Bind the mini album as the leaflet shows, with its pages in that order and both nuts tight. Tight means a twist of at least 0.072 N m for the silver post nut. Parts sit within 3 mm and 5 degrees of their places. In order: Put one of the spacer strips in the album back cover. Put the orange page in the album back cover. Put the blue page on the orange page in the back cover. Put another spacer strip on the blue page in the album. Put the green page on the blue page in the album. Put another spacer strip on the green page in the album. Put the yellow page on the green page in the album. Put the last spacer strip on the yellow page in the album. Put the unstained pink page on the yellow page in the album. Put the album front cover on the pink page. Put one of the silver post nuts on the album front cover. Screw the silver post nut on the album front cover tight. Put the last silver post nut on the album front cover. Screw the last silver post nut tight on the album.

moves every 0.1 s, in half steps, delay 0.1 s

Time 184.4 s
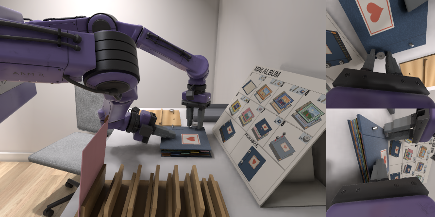C517 R508577422591539516539408508000e477509346 L531578440503600498407503536032e453490435

L500502500500366500500
L500502500500366500500
L500500500500374500500
L501500498500390500500
L500500500500416500500
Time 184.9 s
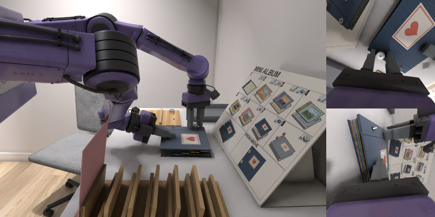C517 R508577422591539516539408508000e477509346 L532579441503600501418503444032e453490433

L502498501500442500500
L502498501502466501500
hold
L500500500500494500500
L500500500
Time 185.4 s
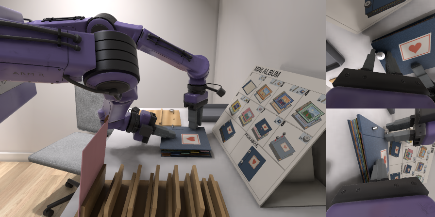C517 R508577422591539516539408508000e477509346 L532578442502600503442503419032e453491433

L500500500500500500495
hold
L500500500500500500495
hold
L500500500500500500495
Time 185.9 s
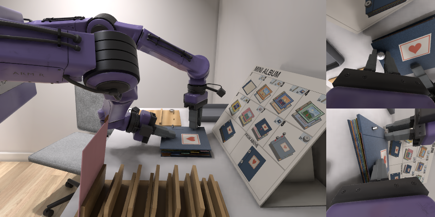C517 R508576422591539516539408508000e477509346 L532579442502600502443503418024e453491433

hold
L500500500500512500500
L500500500500534500500
L500500500500566500500
L500500500500596500500
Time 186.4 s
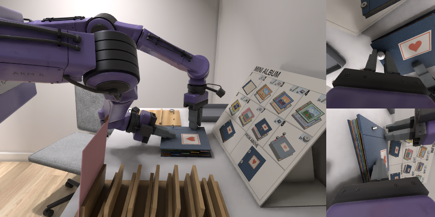C517 R508576422591539516539408508000e477509346 L532579442503600502430503429024e453491433

L500500500500616500500
L500500500500626500500
L500500500500630500500
L500500500499632502500
L500500500499632502500
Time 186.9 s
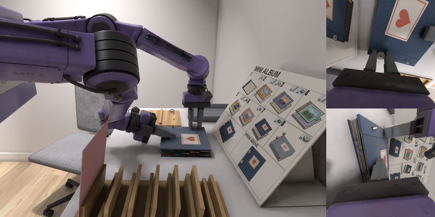C517 R508576422591539516539408508000e477509346 L531579440503600499401503512024e453490435

L502500501499630502500
L502500501498630499500
L502500501498630499500
L502502501498632499500
L502502501500632500500
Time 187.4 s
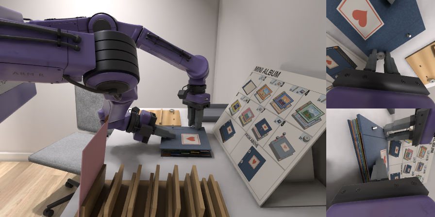C517 R508576422591539516539408508000e477509346 L530579440501600496454504588024e453490438

L502502501500632500500
L500502500500630500500
L500502500500630500500
L500502500500630500500
L500502500500632500500
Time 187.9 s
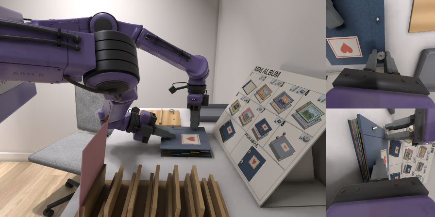C517 R508577422591539516539408508000e477509346 L528579441498600497547503588024e453490441

L500502500500632500500
L498502499500632500500
L498502499500630500500
L498502499499630502500
L498502499499630502500
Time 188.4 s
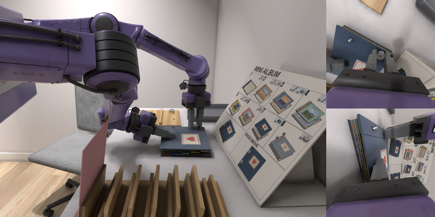C517 R508577422591539516539408508000e477509346 L528579443496600501599503511024e452490445

L498502499499632502500
L500502497500632500500
L500502497500632500500
L498502499500630500500
L500500500499626502500
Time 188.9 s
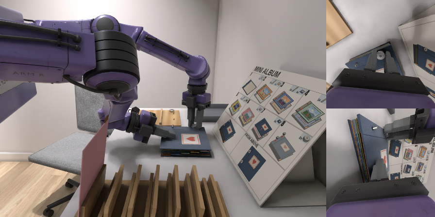C517 R508577422591539516539408508000e477509346 L530579443498600504565504424024e452492447

L500500500499616502500
L500500500499598502500
L500500500500578500500
L500500500500552500500
L500500500500528500500
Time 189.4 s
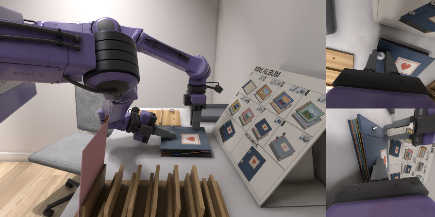C517 R508576422591539516539408508000e477509346 L531579443500600504501504400024e452494449

hold
hold
hold
L500500500500500500515
L500500500500500500508
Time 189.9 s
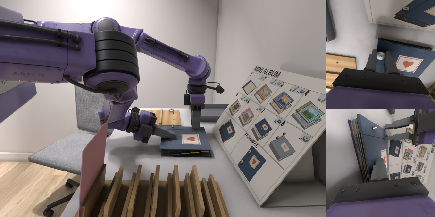C517 R508577422591539516539408508000e477509346 L531579443500600504497504400038e452494449

L500500500500496500500
R501502498 L500500500500478500500
L500500500500452500500
L500500500500418500500
L501500498500390500500
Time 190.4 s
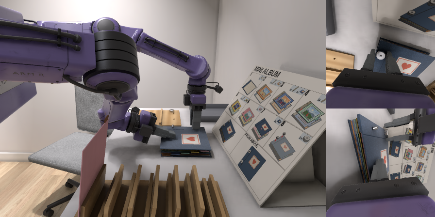C517 R508577422591539516539408508000e477509346 L531579443500600504520504402032e452493448

L501500498500374500500
L500500500500368500500
L500500500500366500500
L500500500500366500500
L500500500502366501500
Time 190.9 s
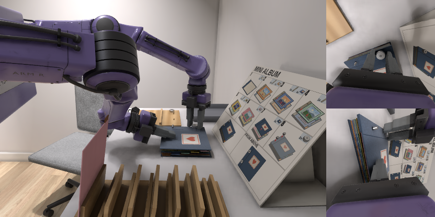C517 R508577422591539516538408508000e477509346 L529579443497600502592504460032e452492446

L500500500502366501500
L500500500502366501500
L500500500501366498500
L500500500500366500500
L500500500500366500500
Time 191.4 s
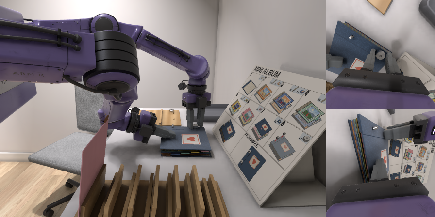C517 R508577422591539516538408508000e477509346 L528579442496600499583504555032e453490443

L502500501500366500500
L500502500500366500500
L500502500500366500500
L500500500500366500500
L500500500502366501500
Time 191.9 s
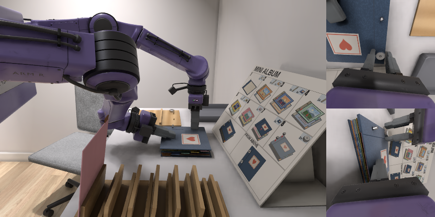C517 R508577422591539516538408508000e477509346 L529579440499600496499504600032e453490439

L500500500502366501500
L500502500500366500500
L500500500500366500500
L500500500500366500500
L500500500500366500500
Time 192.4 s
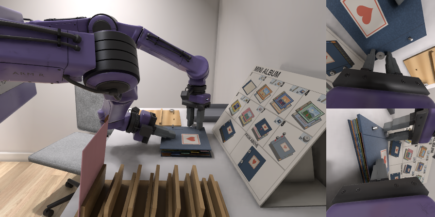C517 R508577422591539516538408508000e477509346 L531579440502600497416503554032e453490436

L500500500500366500500
L500500500500366500500
L501500498500366500500
L501502498500368500500
L502500501503382500500
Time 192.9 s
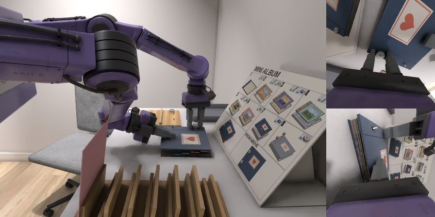C517 R508577422591539516538408508000e477509346 L532579441503600500409503459032e453491434

L500500500502402501500
L500500500500430500500
L500500500500454500500
L502500501501476498500
hold
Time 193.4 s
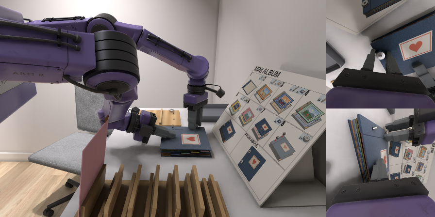C517 R508577422591539516538408508000e477509346 L532579442502600502441503419032e453491433

L500500500500498500500
L500500500500500500495
hold
L501500498500500500495
hold
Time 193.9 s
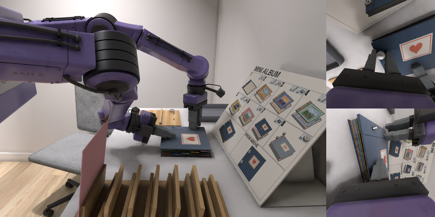C517 R508577422591539516538408508000e477509346 L532579442503600503442504418025e453491433

L500500500500500500495
hold
hold
hold
L500500500500518500500
L500500500500538500500
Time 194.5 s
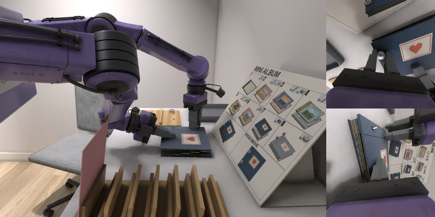C517 R508577422591539516538408508000e477509346 L532579442503600503442504418024e453490433

L501500498500572500500
L501500498500598500500
L501500498500616500500
L501500498499622502500
L501500498499624502500
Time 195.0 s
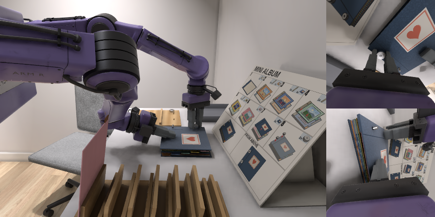C517 R508577421591539516538408508000e477509346 L532579441504600501406504467024e453490434

L498500499499624502500
L498500499499624502500
L498500499499624502500
L498500499499624502500
L498500499499624502500
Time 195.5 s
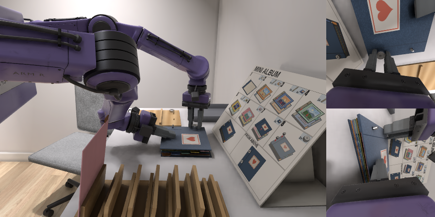C517 R508577421591539516538408508000e477509346 L531579440502600498416503555024e453490437

L498500499500624500500
L497500500500624500500
L497500500499624502500
L496500499499624502500
L497500500499626502500
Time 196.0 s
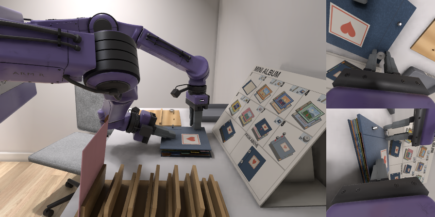C517 R508577421591539516539408508000e477509346 L529579440499600497493503600024e453490440

L497500500500620500500
L497500500500600500500
L499500502500574500505
L499500502500542503500
L499500502502520501500
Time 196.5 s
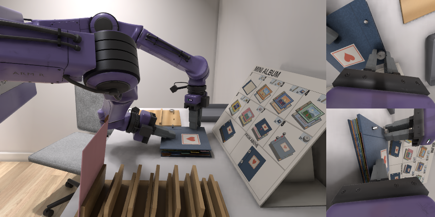C517 R508577421591539516539408508000e477509346 L528579441497600498563504578024e453490442

hold
hold
hold
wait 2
L500500500500508500500
L500500500500516500500
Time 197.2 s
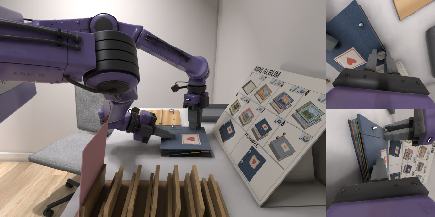C517 R508577421591539516539408508000e477509346 L528579441497600498567503575024e453490442

L499500502500526500500
L499500502500528500500
L499498502500530500500
L500498500500530500500
L500498500500530500500
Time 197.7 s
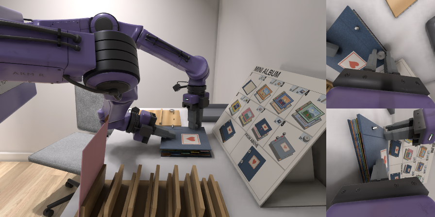C517 R508577421591539516539408508000e477509346 L528579441497600499579503561024e452490443

L500498500500530500500
L500498500499530502500
L500500500499532502500
L502500501500530500500
L502498501500526500500
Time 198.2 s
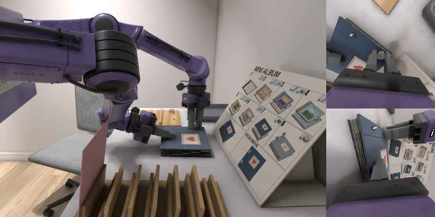C517 R508577421591539516539408508000e477509346 L528579442496600499591504541024e452491444

L502498501500518500500
hold
hold
hold
L500500500500510500500
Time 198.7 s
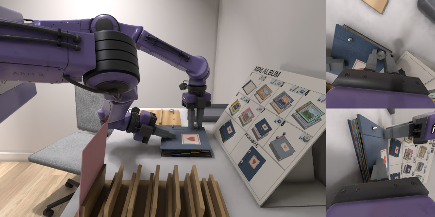C517 R508577422591539516538408508000e477509346 L528579442496600499595504531024e452491444

L500500500500524500500
L499500502500540500500
L499500502500552500500
L499500502500558500500
L500500500500562500500
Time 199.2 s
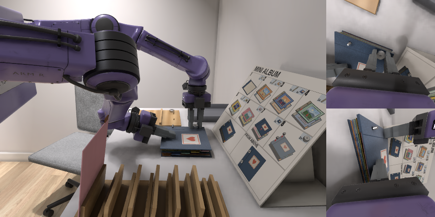C517 R508577422591539516538408508000e477509346 L528579442496600500600504508024e452492445

L500500500500562500500
L500500500500562500500
L500498500500562500500
L500498500500560500500
L500498500500552500500
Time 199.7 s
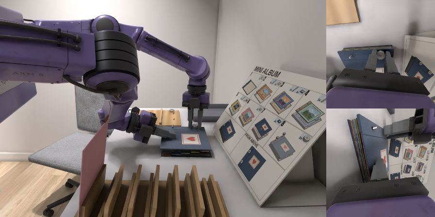C517 R508577422591539516538408508000e477509346 L529579443497600502593504463024e452492446

L500498500500542500500
L500498500500526500500
hold
hold
hold
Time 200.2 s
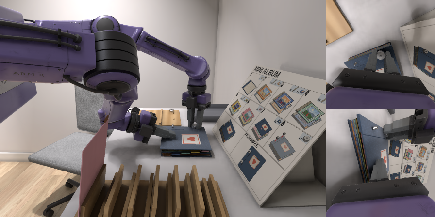C517 R508577422591539516538408508000e477509346 L529579443497600503581504442024e452492447

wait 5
L500496500500510500500
L500496500500524500500
L500498500500540500500
L500498500500552500500
L500498500500560500500
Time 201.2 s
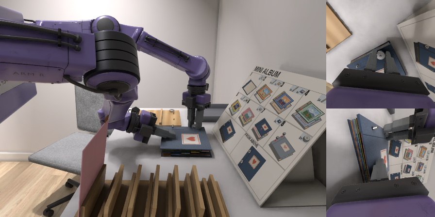C517 R508577421591539516538408508000e477509346 L530579443498600503569504427024e452492447

L500498500500562500500
L502498501500562500500
L502498501500562500500
L500498500500562500500
L500498500500560500500
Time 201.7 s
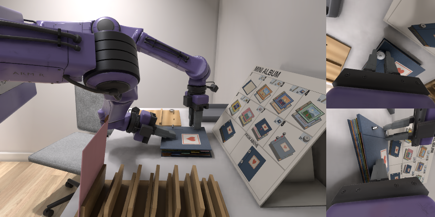C517 R508577421591539516538408508000e477509346 L531579443499600504529504404024e452493448

L500496500500552500500
L500496500500542500500
L501496498500526500500
hold
hold
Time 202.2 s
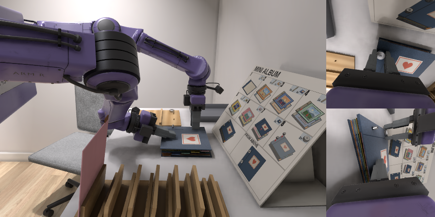C517 R508577421591539516538408508000e477509346 L531579443500600504501504400024e452494449

hold
L500496500500500500515
L500496500500500500508
hold
L498502499500500500495
L498502499500496500500
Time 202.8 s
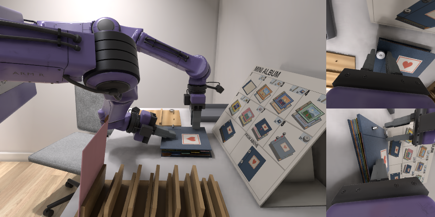C517 R508577421591539516538408508000e477509346 L531578443501600504501504400032e452494449

L498502499500478500500
L500500500500454500500
L500500500500418500500
L500500500500390500500
L500500500500374500500
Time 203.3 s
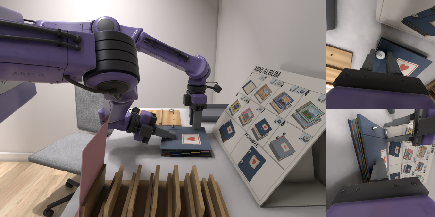C517 R508577421591539516538408508000e477509346 L531579443499600504532504405034e452493448

L500500500500368500500
L500500500500366500500
L500500500500366500503
L499500502500366500500
L500500500500366500495
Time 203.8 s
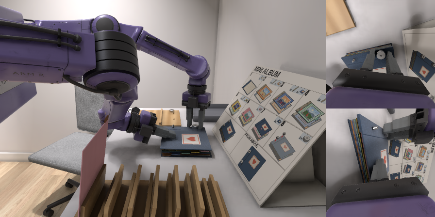C517 R508577421591539516538408508000e477509346 L529579443496600502596504473037e452491445

L500500500500366500500
L500500500502366501500
L500500500502366501500
L500500500500366500500
L500500500500366500500
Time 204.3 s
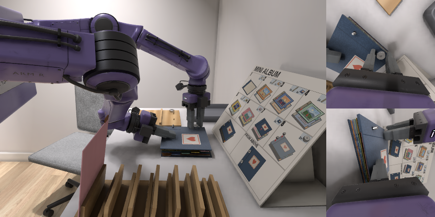C517 R508577421591539516538408508000e477509346 L528579441496600498575504566032e453491442

L500500500500366500500
L500500500500366500500
L500502500500366500500
L500500500500366500500
L500500500500366500500
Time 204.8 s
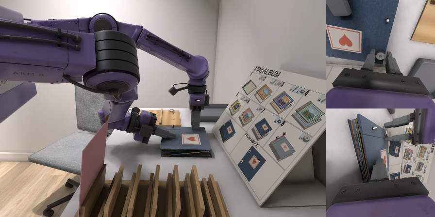C517 R508577421591539516538408508000e477509346 L529579440499600496485504599032e453490439

L500500500502366501500
L500500500502366501500
L500502500500366500500
L500500500501366498500
L500500500501366498500
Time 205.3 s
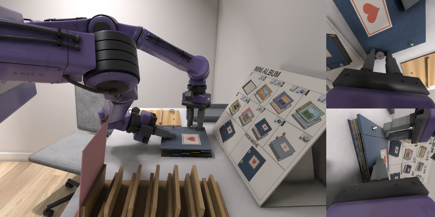C517 R508577421591539516538408508000e477509346 L531579440502600498409503542032e453490436

L500500500500366500500
L501500498500366500500
L502500501500368500500
L502500501500382500500
L500500500500402500500
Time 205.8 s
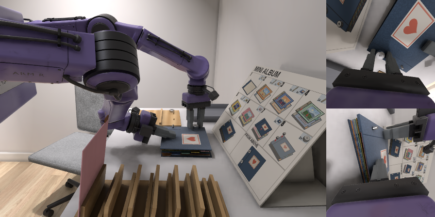C517 R508577421591539516538408508000e477509346 L532579441503600501415503447032e453491433

L500500500500430500500
L498500499500454500500
L500500500500476500500
hold
hold
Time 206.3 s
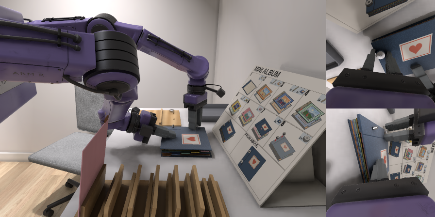C517 R508577421591539516538408508000e477509346 L532579442502600502445503416032e453491433

L500500500500500500495
hold
hold
L500500500500500500495
hold
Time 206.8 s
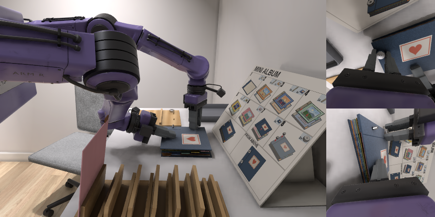C517 R508577421591539516538408508000e477509346 L532579442502600502446503416024e453491433

L500500500500500500495
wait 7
L500502500
hold
hold
L500502500500512500500
L500500500500524500500
L500500497500540500500
L500500497500552500500
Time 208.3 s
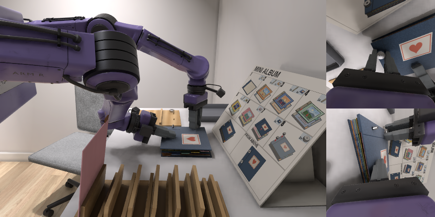C517 R508577421591539516538408508000e477509346 L532579442503600502437503423024e453491433

L500500497500560500500
L500500497500564500500
L500500497500564500500
L500500497500564500500
L498500499500562500500
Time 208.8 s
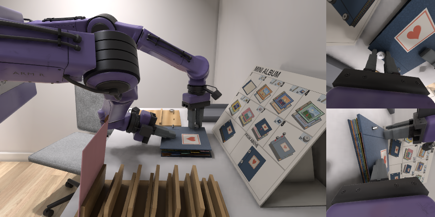C517 R508577421591539516538408508000e477509346 L532579441503600501409504458024e453491434

L500500500499562502500
L500500500499554502500
L500500500499544502500
L498500499500526500500
hold
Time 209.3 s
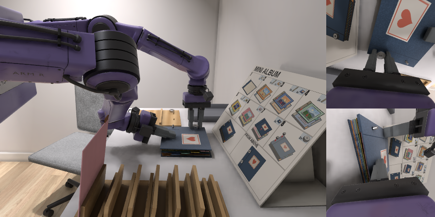C517 R508576421591539516538408508000e477509346 L532579441503600500400503493025e453491435

L498500499500504500500
hold
hold
L498500499500506500500
L498500499500512500500
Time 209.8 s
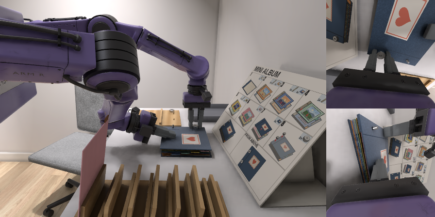C517 R508577421591539516538408508000e477509346 L532579441504600500400504495024e453490435

L498500499500518500500
L498500499499520502500
L498500499499522502500
L498500499499524502500
L498502499500524500500
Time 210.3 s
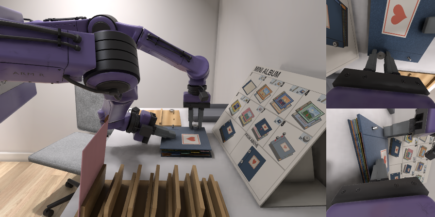C517 R508577421591539516538408508000e477509346 L532579440503600499401503510024e453490436

L500502500500524500500
L499502502500522500500
L499502502500518500500
L499502502500512500500
hold
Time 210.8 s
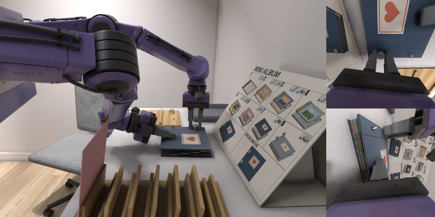C517 R508576421591539516538408508000e477509346 L531579440504600498403504524024e453490436

hold
hold
L499502502502510501500
L499500502502520501500
L499500502502530501500
L499502502499534502500
